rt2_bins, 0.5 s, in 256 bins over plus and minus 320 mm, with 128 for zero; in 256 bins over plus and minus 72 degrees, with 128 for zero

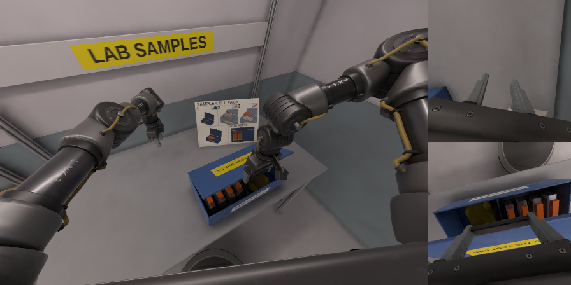R 401 -203 1060, 2 1 -100, -38 93 0, 99. L 700 237 974, 0 0 -100, 100 -2 0, 42. Base. Head -6 47. Camera 129 -10 1547, 68 -7 -73, -10 -100 0

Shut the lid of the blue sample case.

0 116 123 93 128 128 128 61 128 128 128 128 128 128 158 128 128 128 128 128
